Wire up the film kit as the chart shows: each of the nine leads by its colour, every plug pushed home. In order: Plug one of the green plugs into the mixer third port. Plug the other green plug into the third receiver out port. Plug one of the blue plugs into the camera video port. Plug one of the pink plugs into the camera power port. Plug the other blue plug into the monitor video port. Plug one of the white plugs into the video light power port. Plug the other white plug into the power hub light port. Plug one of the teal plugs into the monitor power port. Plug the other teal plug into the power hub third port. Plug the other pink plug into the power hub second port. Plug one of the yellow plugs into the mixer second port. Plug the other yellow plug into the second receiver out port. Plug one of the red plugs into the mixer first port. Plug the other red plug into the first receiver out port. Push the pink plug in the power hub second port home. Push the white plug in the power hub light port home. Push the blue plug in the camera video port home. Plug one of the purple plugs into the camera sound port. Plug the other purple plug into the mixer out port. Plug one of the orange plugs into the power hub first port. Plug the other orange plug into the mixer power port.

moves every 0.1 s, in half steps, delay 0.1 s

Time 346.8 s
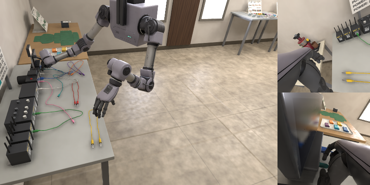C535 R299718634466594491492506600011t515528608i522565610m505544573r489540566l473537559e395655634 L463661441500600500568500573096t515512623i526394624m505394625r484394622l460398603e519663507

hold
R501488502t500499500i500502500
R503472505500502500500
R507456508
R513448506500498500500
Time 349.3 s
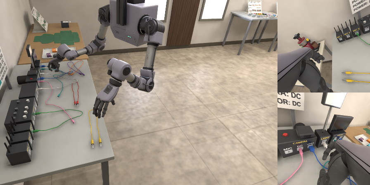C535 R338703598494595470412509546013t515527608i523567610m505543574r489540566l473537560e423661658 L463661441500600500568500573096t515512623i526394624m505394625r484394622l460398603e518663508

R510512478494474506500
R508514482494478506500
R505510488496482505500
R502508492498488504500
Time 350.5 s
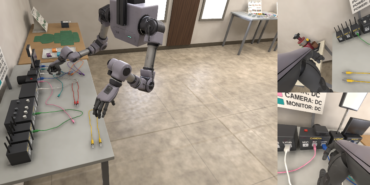C535 R341706591497594465403506525013t515527608i523567610m505543574r489540566l473537560e427661657 L464661439500600500569500573096t515512623i526394624m505394625r484394622l460398603e519664504

B522540493
B526548492
B529552491
B530553491
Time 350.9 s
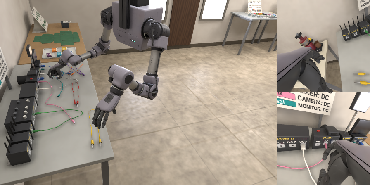C535 R349706572497594465404507527013t515527608i523567610m505543574r489540566l473537560e435661638 L467661418500600500570500571096t515512623i526394624m505394625r484394622l460398603e524664482

B529552491
B526547492
B522540493
B516530495
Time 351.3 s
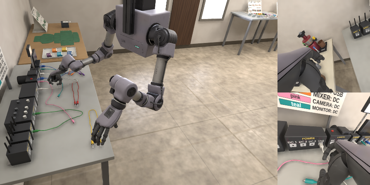C535 R355706552496594465405507530013t515527608i523567610m505543574r489540566l473537560e444661616 L470661395500600500572500569096t515512623i526394624m505394625r484394622l460398603e529663459

B509517497
hold
hold
hold
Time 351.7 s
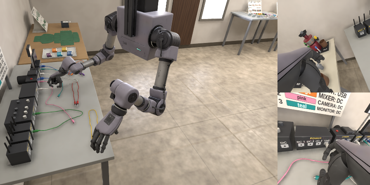C535 R356706549495594466405507530013t515527608i523567610m505543574r489540566l473537560e446661612 L470661391500600500572500569096t515512623i526394624m505394625r484394622l460398603e529663454

hold
hold
hold
R501506502
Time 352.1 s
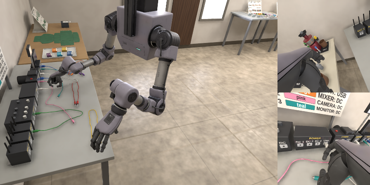C535 R356706549495594465405507530013t515527608i523567610m505543574r489540566l473537560e445661612 L471661391500600500572500569096t515512623i526394624m505394625r484394622l460398603e529663454

R503512501
R505520501
R506526503500502500500
R506534506
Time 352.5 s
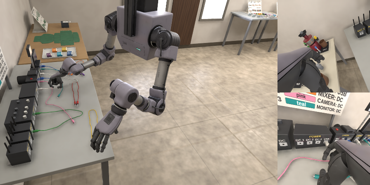C535 R357710550495594466405507531013t515527608i523567610m505543574r489540566l473537560e448662611 L471661391500600500572500569096t515512623i526394624m505394625r484394622l460398603e529663454

R505538504
R505536504
R504532502
R503524501
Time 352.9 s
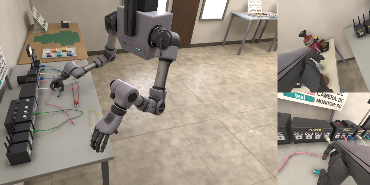C535 R358718550495594465405507531013t515527608i523567610m505543574r489540566l473537560e450664608 L471661391500600500572500569096t515512623i526394624m505394625r484394622l460398603e529663454

R500516500
hold
R500502500
hold
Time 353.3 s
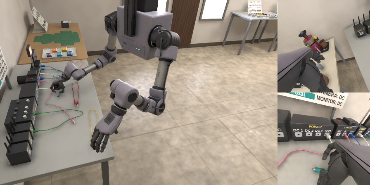C535 R358720550495594465405507531013t515527608i523567610m505543574r489540566l473537560e451665607 L471661391500600500572500569096t515512623i526394624m505394625r484394622l460398603e529663454

hold
R500502500
R502508499
R503510498501502502500
R504510500
R504510500
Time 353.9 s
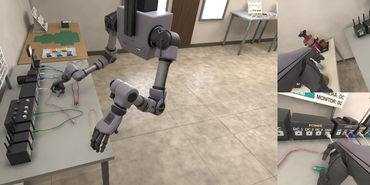C535 R359722550494594466405506532013t515527608i523567610m505543574r489540566l473537560e452665606 L471661391500600500572500569096t515512623i526394624m505394625r484394622l460398603e529663454

R504512500
R505512497
R503508498
R500506500
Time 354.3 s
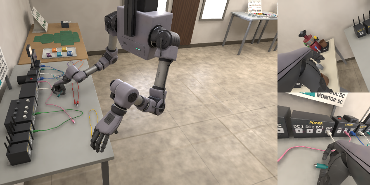C535 R360724550494594466405506532013t515527608i523567610m505543574r489540566l473537560e453666605 L471661391500600500572500569096t515512623i526394624m505394625r484394622l460398603e529663454

R498504501
R498504501
R497504499
R497504499
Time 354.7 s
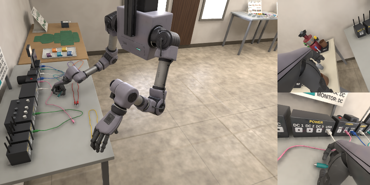C535 R360725550494594466405506532013t515527608i523567610m505543574r489540566l473537560e453666605 L471661391500600500572500569096t515512623i526394624m505394625r484394622l460398603e529663454

R499504498
hold
R502502499
R500504500
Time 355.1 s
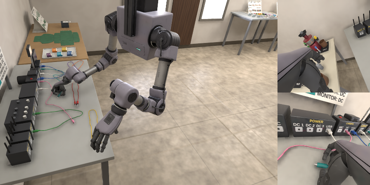C535 R360726550494594466405506532013t515527608i523567610m505543574r489540566l473537560e453666604 L471661391500600500572500569096t515512623i526394624m505394625r484394622l460398603e529663454

R500504500
R502504499
hold
R500504500
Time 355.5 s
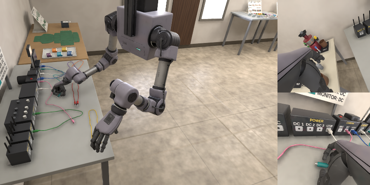C535 R360726550494594466405506532013t515527608i523567610m505543574r489540566l473537560e453667604 L471661391500600500572500569096t515512623i526394624m505394625r484394622l460398603e529663454

hold
R500502500
R500502500
R501504502
R501504502
R500500500
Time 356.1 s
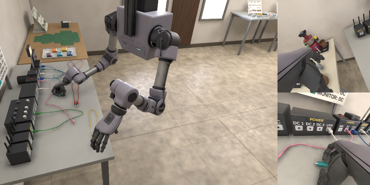C535 R360727550494594466405506532013t515527608i523566609m505543574r489540566l473537560e454667603 L471661391500600500572500569096t515512623i526394624m505394625r484394622l460398603e529663454

R501500502
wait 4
Rt500501500i500499500
Rt500505500i499496500
R498502501i499495500
Ri499495500
R500502500i500495500
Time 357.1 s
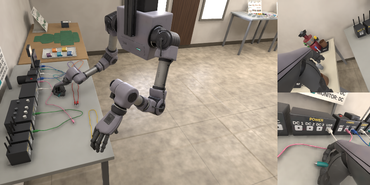C535 R359727550494594466405506532006t516531608i522562609m505543574r489540566l473537560e453667604 L470661391500600500572500569096t515512623i526394624m505394625r484394622l460398603e529663454

Ri500495500
Rt500502500i500495500
Rt500503500i500495500
Rt500503501i500498500
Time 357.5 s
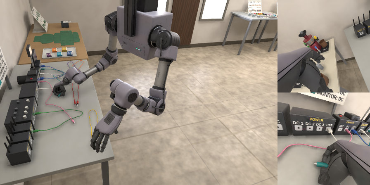C535 R360727550494594466405506532002t516532608i522557610m505543574r489540566l473537560e453667604 L471661391500600500572500569096t515512623i526394624m505394625r484394622l460398603e529663454

Rt500501500i500499499
Rt500503499i500497498m500500497r500500497l500500498
hold
Rt500504499i499495498m500500497r500500497l500500497
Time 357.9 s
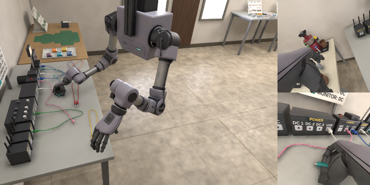C535 R360727550494594466405506532001t516533608i522556609m505543572r489540564l473537558e453667604 L471661391500600500572500569096t515512623i526394624m505394625r484394622l460398603e529663454

Rm500500497r500500497
Rm500500497l500500498
Rm500500497r500500497l500500498
Rm500500497r500501497l500500498
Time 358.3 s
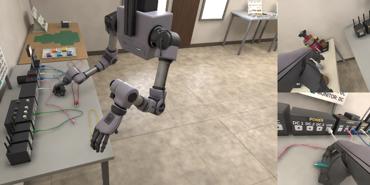C535 R360727550494594466405506532001t516533608i522555609m505543568r489540560l473537555e453667604 L471661391500600500572500569096t515512623i526394624m505394625r484394622l460398603e529663454

hold
Rm500501498l500501498
R500500500t501505499r500501499
R500496500t501510496i499491495r500501500l500501499
